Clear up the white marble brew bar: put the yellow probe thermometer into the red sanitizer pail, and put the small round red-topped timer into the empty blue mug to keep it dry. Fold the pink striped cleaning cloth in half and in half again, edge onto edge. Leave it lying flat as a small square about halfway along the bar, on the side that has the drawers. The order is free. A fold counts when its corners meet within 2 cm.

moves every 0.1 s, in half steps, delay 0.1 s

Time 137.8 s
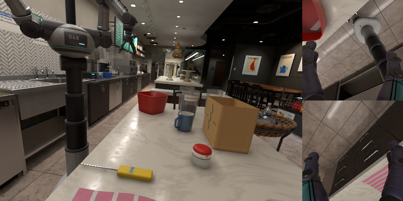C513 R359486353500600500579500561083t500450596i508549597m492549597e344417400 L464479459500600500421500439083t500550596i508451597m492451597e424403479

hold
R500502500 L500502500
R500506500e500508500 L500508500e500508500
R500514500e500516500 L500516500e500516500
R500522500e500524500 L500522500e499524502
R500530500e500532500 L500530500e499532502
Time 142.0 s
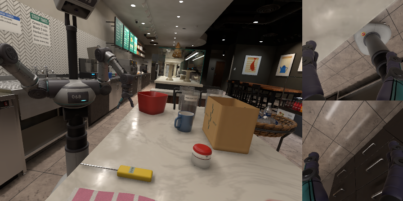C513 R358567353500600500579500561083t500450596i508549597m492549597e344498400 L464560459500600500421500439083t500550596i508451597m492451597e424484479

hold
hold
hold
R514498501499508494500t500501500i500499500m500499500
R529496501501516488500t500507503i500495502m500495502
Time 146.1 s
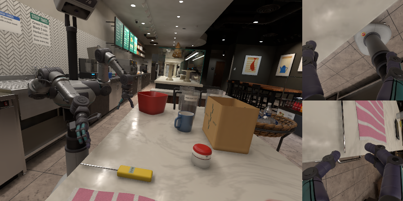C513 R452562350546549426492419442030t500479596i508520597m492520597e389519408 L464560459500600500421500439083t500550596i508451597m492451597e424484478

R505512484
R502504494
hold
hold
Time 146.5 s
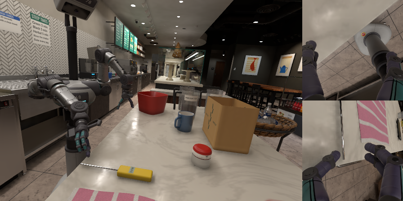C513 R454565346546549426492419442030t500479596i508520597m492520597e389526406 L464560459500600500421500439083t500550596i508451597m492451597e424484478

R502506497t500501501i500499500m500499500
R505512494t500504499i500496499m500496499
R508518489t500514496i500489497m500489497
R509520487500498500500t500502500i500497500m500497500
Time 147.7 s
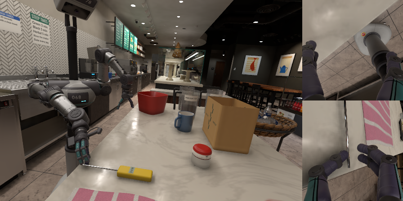C513 R456571342547549426492419442001t500495593i508507595m492507595e391539404 L464560459500600500421500439083t500550596i508451597m492451597e424484478

R500504503t500517488i500484491m500484491
R500504503t500508496i500491496m500491496
R500504503t500499503i500499502m500499501
R500502503t500492507i500506505m500505505
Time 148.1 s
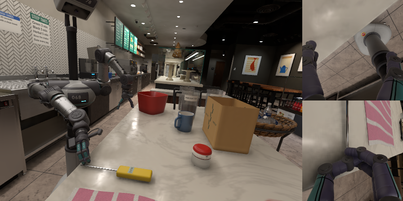C513 R456572342547549426493419442000t500506587i508496590m492497590e391539405 L464560459500600500421500439083t500550596i508451597m492451597e424484478

R500502503t500489507i500508505m500508505
Rt500494505i500503503m500502503
Ri500501503m500501503
Rt500496504
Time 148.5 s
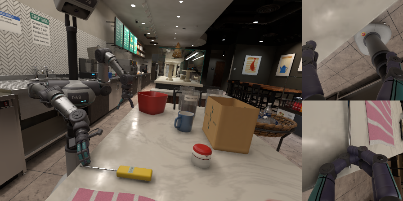C513 R456572343547549426493419442000t500504591i508499594m492499594e391538405 L464560459500600500421500439083t500550596i508451597m492451597e424484478

Ri500501502m500500502
Ri500501501
Rm500501501
hold
hold
Rt500496502
hold
Ri500502501
hold
Rt500496502
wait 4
Rm500502501
Rt500496501
hold
Ri500502502
hold
hold
Rm500501501
hold
hold
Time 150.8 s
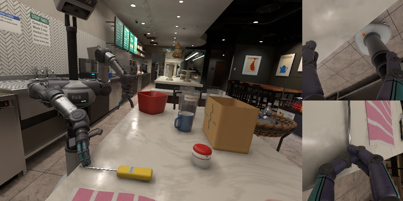C513 R456572343547549426493419442000t500504591i508498596m492499596e391538405 L464560459500600500421500439083t500550596i508451597m492451597e424484478

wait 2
Rm500501502
hold
Rt500493503i500504502m500504502
Rm500504502
Rt500493503i500505503
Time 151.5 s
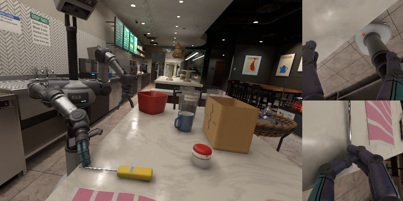C513 R456572343547549426493419442000t500503591i508499596m492499597e391538405 L464560459500600500421500439083t500550596i508451597m492451597e424484478

Ri500504502
Rt500493503i500504502
Rm500504501
Rm500503501
Rt500493502i500503501
Rt500494502i500502501m500502501
hold
Rt500495502i500501500m500501500
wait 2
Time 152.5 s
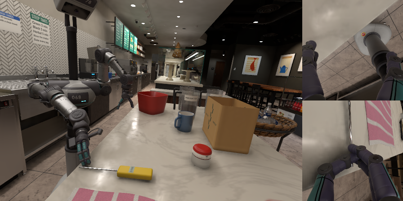C513 R456572343547549426493419442000t500503591i508500597m492500597e391538405 L464560459500600500421500439083t500550596i508451597m492451597e424484478

hold
Rt500496502m500501501
hold
hold
Rt500495502i500502501
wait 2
R500496500
R500490500500500497500i500502501
R503484500500500493500t500496501i500502501
R507486498501498486500i500502501
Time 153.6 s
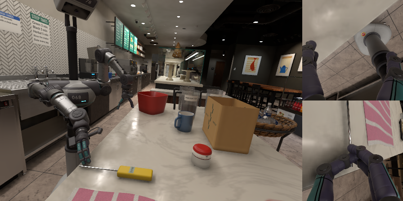C513 R456570343548548426491419442000t500502590i508499597m492499597e390536404 L464560459500600500421500439083t500550596i508451597m492451597e424484478

R512490497502496477500
R516494495501496471500
R516496495504496468500
R515500496504494468500
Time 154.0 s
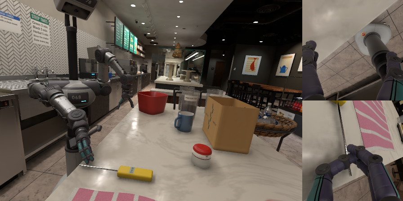C513 R459569342558539429477424439000t500501590i508498597m492499597e390538404 L464560459500600500421500439083t500550596i508451597m492451597e424484478

R512500497503494472500
R511500498503496480500
R506500499501498488500
hold
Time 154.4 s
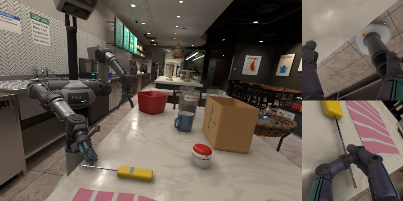C513 R462569341566531431468429437000t500501590i508498597m492499597e391542404 L464560459500600500421500439083t500550596i508451597m492451597e424484478

hold
hold
hold
R499502502
R497506500
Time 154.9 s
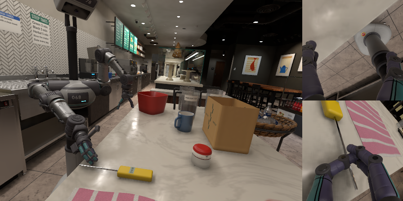C513 R462569341566531431468429437000t500501590i508498597m492499597e391543404 L464560459500600500421500439083t500550596i508451597m492451597e424484478

R497510500t500497501
R496510499
R490508497500502500500t500498501i500502501m500501501
R483504500e495458494 Le500498500
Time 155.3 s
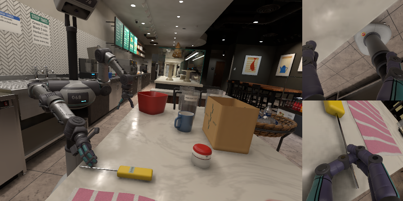C513 R461571341565531431468429437000t500501590i508498597m492499597e390544404 L464560459500600500421500439083t500550596i508451597m492451597e425483478

R473502503500500500500i500502502e482438484
R468502506m500502501e475444477
R468502506t500496501i500503501m500503500e471456479
R469502505i500503501m500503501e471466482
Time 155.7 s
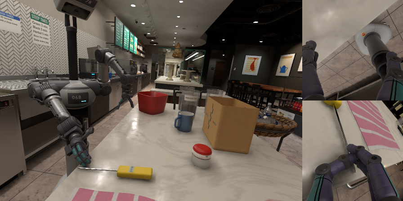C513 R455571342565531431467429437000t500502590i508498598m492499597e387535401 L464560459500600500421500439083t500550596i508451597m492451597e424484479

R472502504500498500500t500497501e476474485
R478502503m500502501
R482492507
R486482512
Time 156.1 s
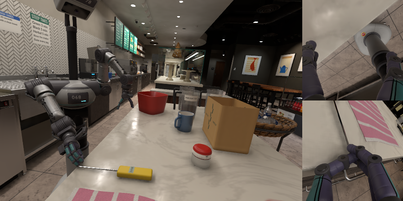C513 R450571342566531432468429437000t500501590i508498597m492499597e383529398 L464560459500600500421500439083t500550596i508451597m492451597e424484478

R488480513495506506500t500495502i500505502m500504501
R489486512492510514500t500492503i500508502m500507502
R491492513489514522500t500487503i500513502m500513502
R491496513488518526500t500490503i500510502m500509502
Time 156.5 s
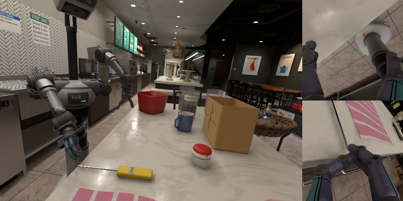C513 R448568345560533427470425441000t500499590i508501598m492501597e383522400 L464560459500600500421500439083t500550596i508451597m492451597e424484478

R491498513487522528500t500492502i500508501m500508501e540492547
R493502512487522528500t500496502i500504500m500504500e532502538
R495502511487520528500t500494502i500506499m500506499e524510525
R493504510487520528500t500498502i500502499m500503499e517514515
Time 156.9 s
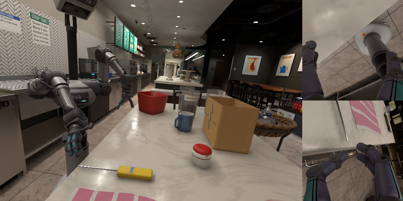C513 R445568348540535415480413455012t500487594i508511599m492511598e392521411 L464560459500600500421500439083t500550596i508451597m492451597e424484478

R492506511487522528500t500496501i500505499m500505499e513518512
R492506511487520528500t500499500i500502499m500502499e512524501
R497508508487518528500t500495500i500505499m500505499e508534496
R497510500490518525500t500498500i500502499m500502499e507540498
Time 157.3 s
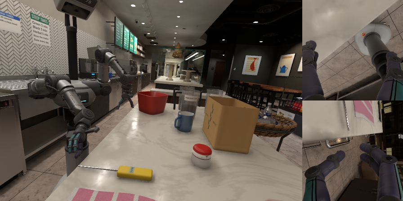C513 R444569349522533408490407464019t500485595i508515598m492514597e393524412 L464560459500600500421500439083t500550596i508451597m492451597e424484478

R498514496t500496501i500504500m500505500e506536492
R500514493498504506500t500496501i500504500m500504500e499526494
Re499516494
Ri500502499
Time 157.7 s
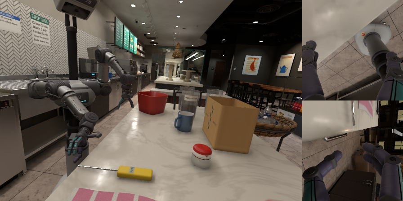C513 R444572348513531406497405468027t500480596i508519597m492519597e394531411 L464560459500600500421500439083t500550596i508451597m492451597e424484478

R500500500
hold
R500498500t500502500i500499500m500499500
R501486498t500504499i500497499m500496499
R503474500501498498500t500501500i500499500m500498500e493484490
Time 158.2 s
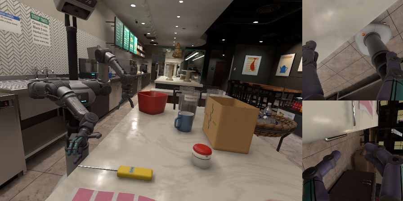C513 R444572348513531406497405468029t500480596i508519597m492520597e394532410 L464560459500600500421500439083t500550596i508451597m492451597e424484478

R506472499505496494500t500502500i500499500m500498500
R508476496509494487500t500509498i500494499m500494499
R511484491515490479500t500501500i500500501m500499500
R515490489519488474500t500501500i500499500m500499500
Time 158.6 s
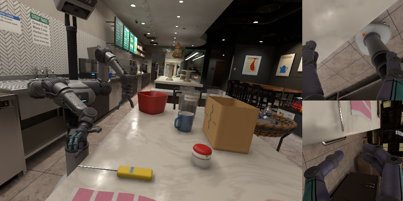C513 R446566347520536409490408462018t500486595i508515596m492515596e391527408 L464560459500600500421500439083t500550596i508451597m492451597e424484478

R517498487523486472500t500504499i500496499m500495499
R518500486523486472500t500500501i500499500m500499500
R518500486523486472500t500501500i500498500m500499500
R517502487523486472500t500505498i500495499m500496499
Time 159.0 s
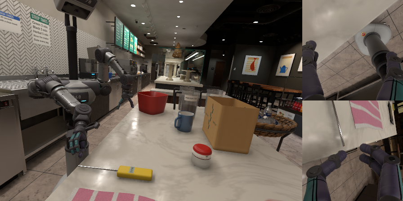C513 R449566345535544417479418448016t500486595i508514596m492513596e389527404 L464560459500600500421500439083t500550596i508451597m492451597e424484478

R515502486524486470500t500499500i500501500m500501500
R517502487524486470500t500504499i500498499m500497499
R517502487523486472500t500498502i500501501m500501501
R515504489523486472500t500502500i500498500m500498500
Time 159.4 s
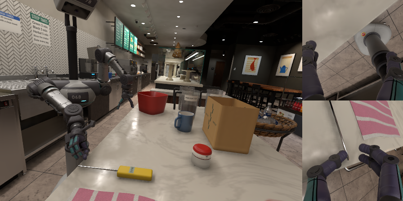C513 R454567342554549432469436430013t500489595i508513596m492512596e385531399 L464560459500600500421500439083t500550596i508451597m492451597e424484478

R514506491522486474500t500498501i500501501m500501501
R513508489518488476500t500502500i500499500m500499500
R506512492511492485500t500499501i500500501m500501501
R502516497
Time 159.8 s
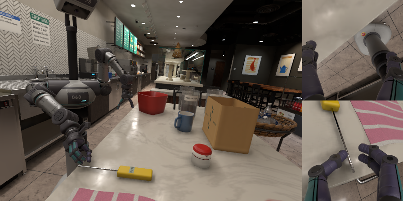C513 R456569340567547443466452419012t500489596i508512596m492512596e383538397 L464560459500600500421500439083t500550596i508451597m492451597e424484478

R501516498
R500514500
hold
R500502500
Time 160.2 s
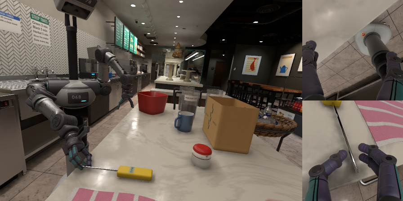C513 R456572340567547443466452419014t500488596i508512597m492513597e384541398 L464560459500600500421500439083t500550596i508451597m492451597e424484478

hold
Rt500502500i500498500m500497500
R499500502t500506500i500494500m500494500
hold
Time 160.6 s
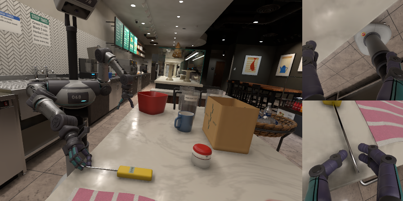C513 R457572340567547443466452419010t500489596i508511597m492511597e384541398 L464560459500600500421500439083t500550596i508451597m492451597e424484478

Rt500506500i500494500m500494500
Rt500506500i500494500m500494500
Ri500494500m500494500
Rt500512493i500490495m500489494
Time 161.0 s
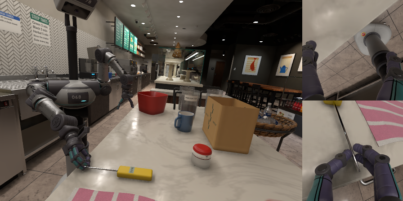C513 R456572340567547443466452419000t500494597i508505597m492507598e384541398 L464560459500600500421500439083t500550596i508451597m492451597e424484478

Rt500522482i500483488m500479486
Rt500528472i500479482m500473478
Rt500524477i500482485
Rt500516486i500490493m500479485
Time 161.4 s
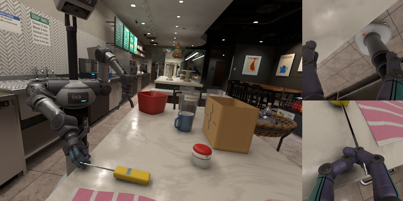C513 R456572340567547443466452419000t500511585i508488585m492493589e384541398 L464560459500600500421500439083t500550596i508451597m492451597e424484478

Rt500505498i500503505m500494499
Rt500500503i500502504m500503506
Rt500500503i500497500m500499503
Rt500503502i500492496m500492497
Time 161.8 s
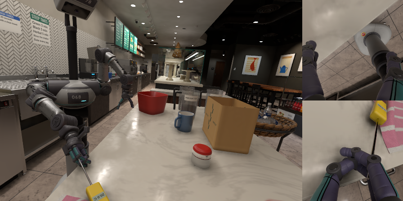C513 R456572340567547443466452419000t500515585i508491591m492492592e384541398 L464560459500600500421500439083t500550596i508451597m492451597e424484478

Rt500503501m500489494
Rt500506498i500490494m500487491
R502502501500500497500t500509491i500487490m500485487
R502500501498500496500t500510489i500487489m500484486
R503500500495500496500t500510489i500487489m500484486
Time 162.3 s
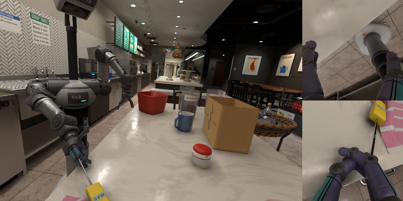C513 R456572340568546443465452420000t500516585i508487590m492490591e384541397 L464560459500600500421500439083t500550596i508451597m492451597e424484478

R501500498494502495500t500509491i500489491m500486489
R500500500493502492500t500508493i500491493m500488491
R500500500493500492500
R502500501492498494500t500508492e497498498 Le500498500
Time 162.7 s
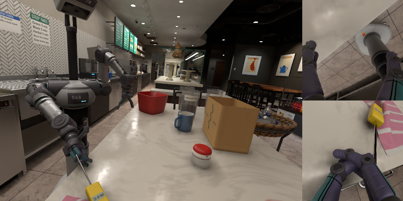C513 R457571340570540441463449422000t500518585i508483587m492486589e384540397 L464561459500600500421500439083t500550596i508451597m492451597e423486479

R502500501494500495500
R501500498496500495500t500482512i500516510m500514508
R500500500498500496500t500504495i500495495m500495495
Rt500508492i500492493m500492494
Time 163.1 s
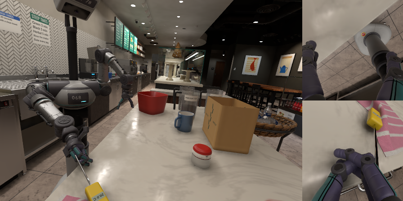C513 R457571340571536440462448424000t500518585i508486590m492486589e382541396 L464560459500600500421500439083t500550596i508451597m492451597e424485479

Rt500509491i500489490m500490491
Rt500507494i500492494m500491493
Ri500494495
Rt500506493
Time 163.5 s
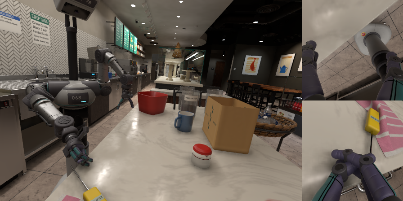C513 R457571340571536440461448424000t500520583i508482587m492483588e382541396 L464560459500600500421500439083t500550596i508451597m492451597e424485479

Rt500507492
Rt500506493
R500502500
hold
Rt500501498i500498498m500497497
Rt500496503i500503502m500502501
Rt500491507i500508506m500507505
Rt500486510i500513509m500512508
Rt500486509i500513508m500513508
hold
R500500500t500486509i500512506m500512506
Rt500485509
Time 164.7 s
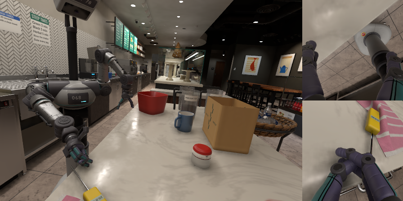C513 R457571340571536440461448424000t500517585i508486590m492487590e382541396 L464560459500600500421500439083t500550596i508451597m492451597e424485479

hold
Rm500512506
Rt500484510i500512506
Rt500476511i500519507m500519507
hold
Ri500519507
hold
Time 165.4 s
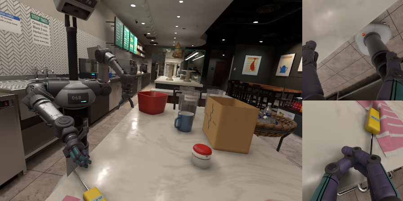C513 R457571340571536440461448424000t500504591i508497594m492497594e382541396 L464560459500600500421500439083t500550596i508451597m492451597e424485479

Rt500489505m500509503
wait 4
Rt500490504
Rm500508503
Ri500508503
Rt500492504i500507503m500507503
Rt500492503
Rt500493503i500507503m500506503
hold
R500492500t500491503i500509503m500509503
R500486500t500489504i500510504m500511504
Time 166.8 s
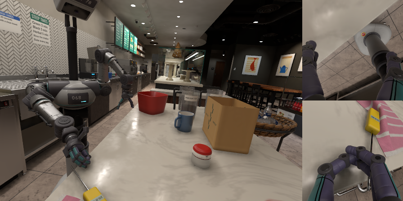C513 R457571340571536440461448424000t500503590i508497593m492497593e382541396 L464560459500600500421500439083t500550596i508451597m492451597e424485479

R500486500501502498500t500484504i500516504m500516504
R498488499505504494500t500485505i500515505m500515505
R500490497513506485500t500482505i500518505m500518505
R498492496520508480500t500487504i500512503m500512503
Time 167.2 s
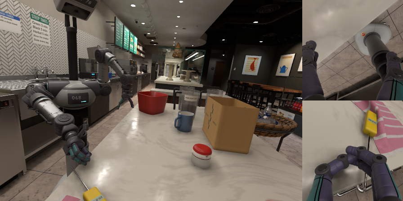C513 R457568340571535439458452423001t500494593i508506596m492506596e382539396 L464560459500600500421500439083t500550596i508451597m492451597e424485479

R498494496522510477500t500493502i500507501m500506501
R498496493523512475500t500496501i500502500m500502500
R499498492524512473500t500504498i500495498m500495498
R499498492523512475500t500499500i500500499m500500499
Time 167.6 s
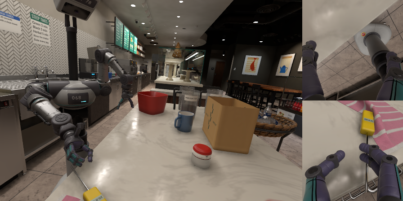C513 R457567338572533440446474420019t500484596i508514597m492514597e381541395 L464560459500600500421500439083t500550596i508451597m492451597e424485479

R498498493523512475500t500501499i500498499m500498499
R499498494523510475500t500506498i500494498m500494498
R498500493523510475500t500499501i500501501m500501501
R499500494523512475500t500498501i500501501m500501501
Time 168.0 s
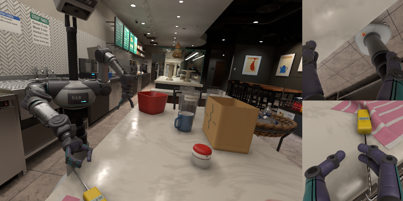C513 R456567337573531439437498423011t500488594i508509596m492509596e381543395 L464560459500600500421500439083t500550596i508451597m492451597e424485479

R499498494523512475500t500498502i500504501m500504501
R499500494523510475500
R499500494521510478500
R498500496516508485500
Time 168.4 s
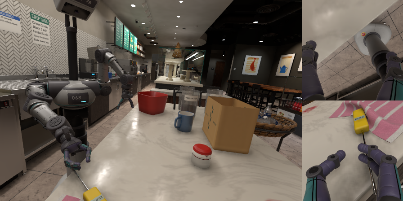C513 R456567336574529439433521429015t500486596i508512597m492512597e381545396 L464560459500600500421500439083t500550596i508451597m492451597e424485479

R498500499509504491500
hold
hold
hold
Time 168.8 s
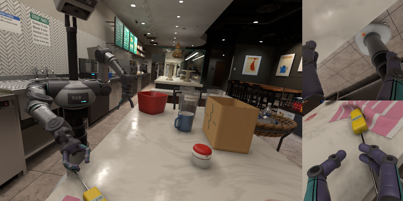C513 R456567335573528438432531433015t500486596i508513597m492513597e382546396 L464560459500600500421500439083t500550596i508451597m492451597e424485479

R500502500
R502508501
R502512501
R499512502
R499508502
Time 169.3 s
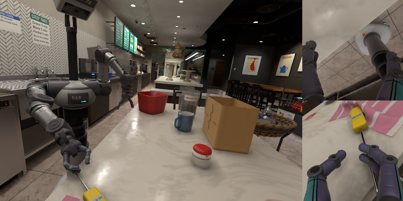C513 R456569335573528438432531433015t500486596i508513597m492513597e383547397 L464560459500600500421500439083t500550596i508451597m492451597e424485479

R500506503
R503508510502500501500
R504504515
R506500522501500498500
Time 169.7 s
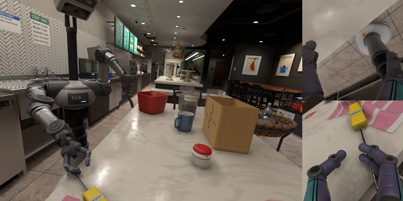C513 R456570336573529438432531433015t500486596i508513597m492512596e381548396 L464560459500600500421500439083t500550596i508451597m492451597e424485479

R508500526500500497500m500501501
R508496530
R506496529
R506498529
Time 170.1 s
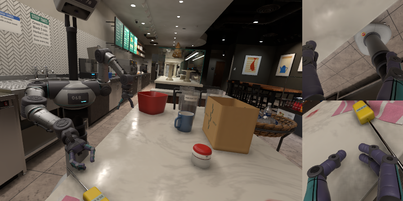C513 R458570342574528438432531433015t500486596i508513597m492513597e377549393 L464560459500600500421500439083t500550596i508451597m492451597e424485479

R508500530
R508500530
R506500529
R506500529
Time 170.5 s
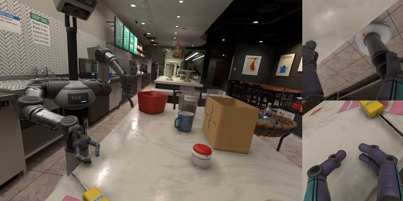C513 R459570347574528438432531433015t500486596i508513597m492513597e376549392 L464560459500600500421500439083t500550596i508451597m492451597e424485479

R506498529
R507498525
R506500519
hold
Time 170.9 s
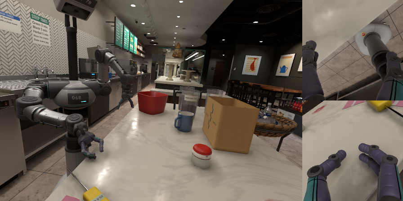C513 R460570354574528438432531433015t500486596i508513597m492513597e375549392 L464560459500600500421500439083t500550596i508451597m492451597e424485479

R501500506
hold
R500498500
Rt500499500i500502500m500502499
